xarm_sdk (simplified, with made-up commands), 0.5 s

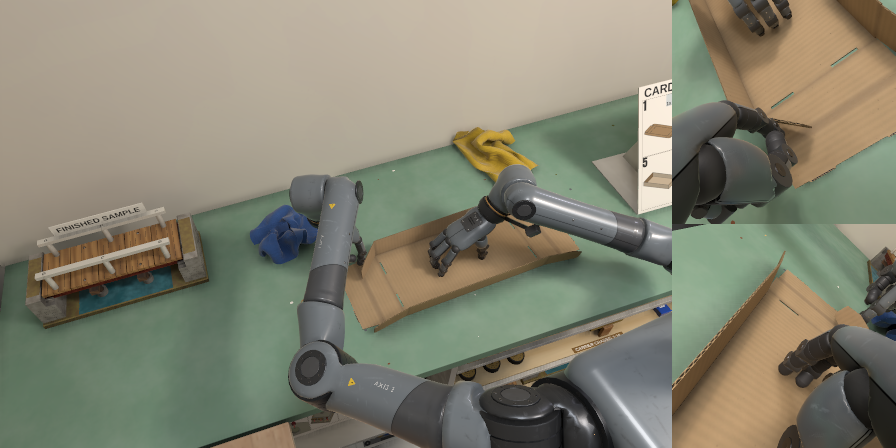R 517 -3 16, 2 2 -100, 8 100 2, 89, tips 17 -6 124, 28 99 125, 6 99 125, -17 99 121. L 610 266 60, -1 38 -93, -4 93 38, 0, tips 35 -77 94, 29 -110 121, 6 -40 65, -13 -37 60. Camera -50 464 1027, 60 -19 -77, -38 -92 -7
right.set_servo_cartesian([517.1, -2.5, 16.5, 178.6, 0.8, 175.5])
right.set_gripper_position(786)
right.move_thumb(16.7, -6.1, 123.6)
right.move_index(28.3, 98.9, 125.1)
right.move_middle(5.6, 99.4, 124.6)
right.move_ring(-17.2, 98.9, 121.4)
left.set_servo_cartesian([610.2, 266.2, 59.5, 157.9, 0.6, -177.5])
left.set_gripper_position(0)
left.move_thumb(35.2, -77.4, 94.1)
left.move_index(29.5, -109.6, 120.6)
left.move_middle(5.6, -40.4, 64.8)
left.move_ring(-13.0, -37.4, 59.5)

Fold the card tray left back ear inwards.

right.set_servo_cartesian([519.5, -5.5, -3.6, 178.8, 0.0, 175.6])
right.set_gripper_position(655)
right.move_thumb(14.7, 5.8, 125.5)
right.move_index(28.4, 98.8, 125.2)
right.move_middle(5.6, 96.1, 125.6)
right.move_ring(-17.0, 98.5, 121.0)
left.set_servo_cartesian([587.8, 234.2, 62.0, 158.0, 0.5, -177.5])
left.move_thumb(35.1, -77.4, 94.0)
left.move_index(29.5, -110.2, 120.0)
left.move_middle(5.6, -39.7, 65.4)
left.move_ring(-12.6, -36.8, 60.1)
